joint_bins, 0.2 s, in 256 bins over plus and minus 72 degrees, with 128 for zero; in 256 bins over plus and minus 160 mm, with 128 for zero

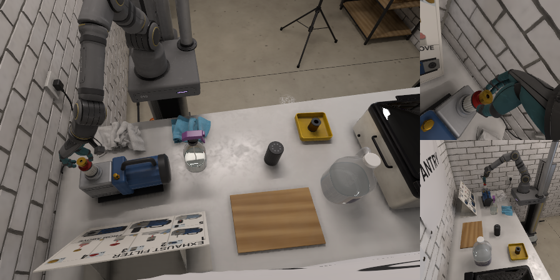R joints 22 24 7 99 -49 50 94, 492 -215 230, 0 0 -100, 19 -98 0, 38, tips 13 14 104, 18 65 105, 3 64 105. Torso joints 594. Base. Camera 882 142 923, -51 6 -86, 14 99 -2

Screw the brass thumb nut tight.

143 121 134 139 135 100 86 120 128 128 128 128 128 128 129 128 128 128 128 128 128
